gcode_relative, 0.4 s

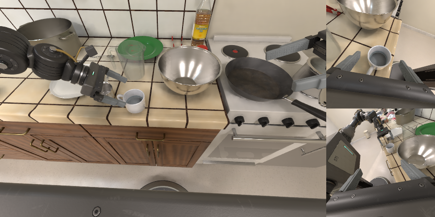R 363 -237 275, 2 89 -45, 99 -9 -13, 110. L 450 163 96, 13 -76 -63, -99 -17 0, 110. Camera 123 3 445, 59 3 -81, 4 -100 0

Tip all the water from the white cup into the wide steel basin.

T2 G91 G1 X2.5 Y-14.7 Z-22.4 A0.0 B0.0 C3.1 S110.0
